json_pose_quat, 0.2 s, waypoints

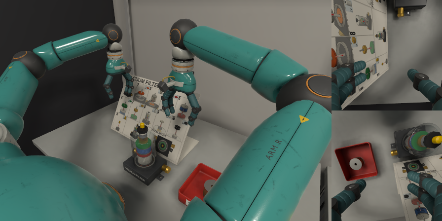R 446 -61 267, 1 1 -100, 27 96 1, 69, tips 0 -44 146, 12 42 146, -12 43 147. L 534 269 239, -1 0 -100, -97 22 1, 69, tips 0 44 146, 12 -42 146, -12 -42 146. Base. Camera 0 -261 563, 76 43 -50, 49 -87 0
{"right": {"position": [0.446, -0.061, 0.267], "rotation": [0.003, 0.138, 0.990, 0.003], "gripper": 0.069, "thumb": [0.000, -0.044, 0.146], "index": [0.012, 0.042, 0.146], "middle": [-0.012, 0.043, 0.147]}, "left": {"position": [0.534, 0.269, 0.239], "rotation": [0.001, 0.623, -0.782, -0.003], "gripper": 0.069, "thumb": [0.000, 0.044, 0.146], "index": [0.012, -0.042, 0.146], "middle": [-0.012, -0.042, 0.146]}, "base": [0.000, 0.000, 0.000]}

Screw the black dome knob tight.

{"right": {"position": [0.472, -0.156, 0.263], "rotation": [0.002, 0.142, 0.990, 0.001], "gripper": 0.070, "index": [0.012, 0.043, 0.146]}, "left": {"position": [0.534, 0.270, 0.240], "rotation": [0.001, 0.620, -0.785, -0.002], "gripper": 0.070, "thumb": [0.000, 0.045, 0.146], "index": [0.012, -0.043, 0.146], "middle": [-0.012, -0.043, 0.146]}}
